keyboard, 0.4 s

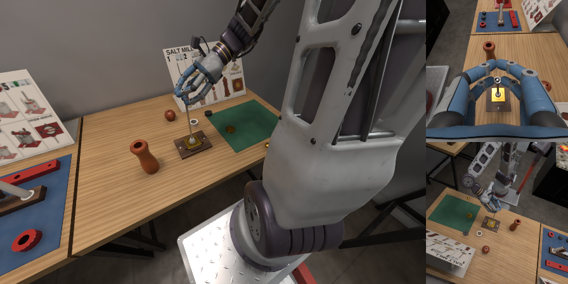R -93 241 399, -72 57 -39, -47 0 88, 0, tips 18 -7 146, 18 6 146, -18 13 147, -18 -12 147. Camera 483, 0 76 65, 100 0 0

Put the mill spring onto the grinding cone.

> f7
